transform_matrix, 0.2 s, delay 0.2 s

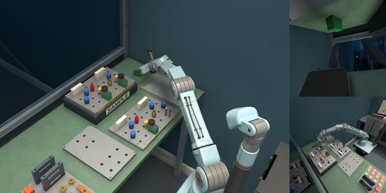R 742 -461 955, 81 -18 -56, 21 98 -1, 59. Base. Camera -135 823 2070, 42 -63 -66, -81 -58 4
matrix: -0.549 0.210 0.809 0.742 0.110 0.978 -0.179 -0.461 -0.829 -0.010 -0.560 0.955; gripper: 0.059
base: 0.000 0.000 0.000

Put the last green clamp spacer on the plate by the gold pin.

matrix: -0.440 0.210 0.873 0.778 0.081 0.978 -0.194 -0.501 -0.894 -0.015 -0.448 0.939
